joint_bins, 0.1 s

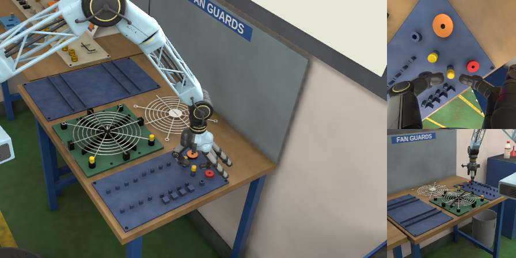R joints 19 55 -10 90 11 34 18, 728 -329 47, 2 -4 -100, 61 -79 5, 31, tips 0 -28 158, 30 125 157, 0 26 160, -30 118 163. Torso joints 637. Camera -142 -1101 1164, 57 53 -63, 74 -67 11

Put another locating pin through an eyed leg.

128 130 128 127 128 127 128 51 128 128 128 128 128 128 128 128 128 128 129 127 128
